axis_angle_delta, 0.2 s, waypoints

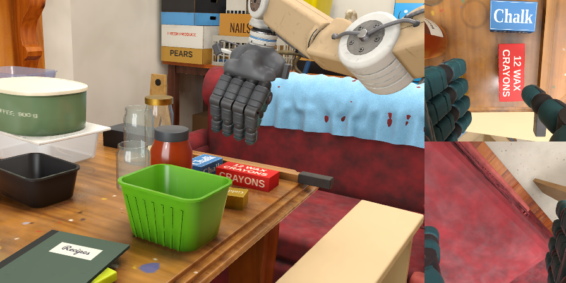R 662 -242 144, 0 0 -100, 0 100 0, 156, tips 0 -96 181, 43 93 184, 14 93 184, -14 93 184, -43 93 184. L 654 560 155, 12 13 -98, 74 -67 0, 75, tips 0 52 180, 43 -49 183, 14 -49 183, -14 -49 183, -43 -49 183. Camera -378 856 388, 95 -20 -25, -20 -98 3

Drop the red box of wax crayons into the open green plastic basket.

right position: 0.0 0.0 0.0; rotation: 0.96 0.27 -0.03 0.1
left position: 2.6 -1.7 -3.5; rotation: 0.64 -0.47 0.61 0.7; gripper: 7.6; thumb: 0.0 0.0 0.0; index: 0.0 0.0 0.0; middle: 0.0 0.0 0.0; ring: 0.0 0.0 0.0; little: 0.0 0.0 0.0
